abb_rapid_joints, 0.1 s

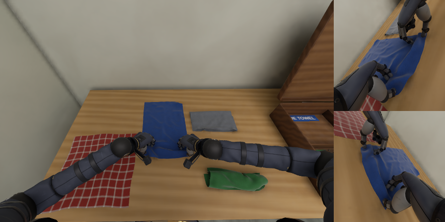R joints 46 46 -89 116 17 -50 53, 416 -92 15, 2 0 -100, 81 59 2, 29, tips 15 26 123, 24 70 125, 7 70 125, -10 40 66, -21 39 59. L joints 15 37 -51 115 18 -59 27, 427 97 16, 2 0 -100, -85 53 -2, 31, tips 14 -24 124, 24 -71 125, 6 -70 125, -10 -41 66, -21 -39 60. Torso joints 763. Base. Head 0 50. Camera 127 0 671, 64 0 -77, 0 -100 0
T_ROB_R: MoveAbsJ [45.7,46.2,-89.3,115.9,17.0,-50.0,53.2], vmax, fine, tool0;
T_ROB_R: g_MoveTo 28.9;
T_ROB_R: Set_thumb [15.0,25.9,123.5];
T_ROB_R: Set_index [23.6,70.1,125.1];
T_ROB_R: Set_middle [6.6,69.6,125.0];
T_ROB_R: Set_ring [-10.1,40.4,66.4];
T_ROB_R: Set_little [-21.0,39.0,59.4];
T_ROB_L: MoveAbsJ [15.5,37.2,-51.0,115.0,18.4,-59.2,26.5], vmax, fine, tool0;
T_ROB_L: g_MoveTo 30.6;
T_ROB_L: Set_thumb [14.5,-24.5,123.8];
T_ROB_L: Set_index [23.9,-70.6,125.1];
T_ROB_L: Set_middle [6.2,-69.5,125.1];
T_ROB_L: Set_ring [-9.8,-40.5,65.8];
T_ROB_L: Set_little [-21.5,-39.2,60.1];
Set_torso [763.4];
Set_base [0.0,0.0,0.0];
Set_head [0.0,50.0];

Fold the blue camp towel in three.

T_ROB_R: MoveAbsJ [46.5,46.6,-90.8,116.1,16.4,-49.5,54.5], vmax, fine, tool0;
T_ROB_R: g_MoveTo 38.7;
T_ROB_R: Set_thumb [15.0,18.9,124.5];
T_ROB_R: Set_index [23.6,72.4,125.1];
T_ROB_R: Set_middle [6.5,73.1,125.0];
T_ROB_R: Set_ring [-10.2,40.4,65.9];
T_ROB_R: Set_little [-20.7,39.1,59.6];
T_ROB_L: MoveAbsJ [15.1,37.6,-50.9,115.2,18.4,-59.0,26.6], vmax, fine, tool0;
T_ROB_L: g_MoveTo 39.8;
T_ROB_L: Set_thumb [15.5,-18.5,123.8];
T_ROB_L: Set_index [23.9,-74.6,125.1];
T_ROB_L: Set_middle [6.2,-73.5,125.1];
T_ROB_L: Set_ring [-9.8,-40.6,65.3];
T_ROB_L: Set_little [-21.2,-39.2,59.5];
Set_head [0.0,50.1];
